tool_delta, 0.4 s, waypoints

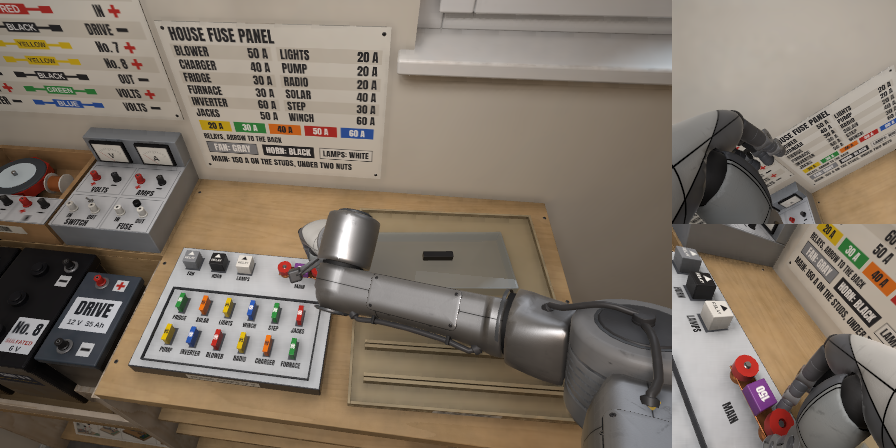R -55 648 440, 0 100 -1, -42 1 91, 11, tips 15 32 134, 17 69 136, 7 47 77, -11 44 69. L -246 92 438, 0 100 0, -2 0 -100, 104, tips 9 10 133, 25 -112 135, 7 -113 135, -11 -113 131. Base. Camera 711, -2 76 65, 100 3 0

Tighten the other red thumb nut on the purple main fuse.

R500500501500501552489t501515496i502484495m500500496r500501495 L500500500 B500500500
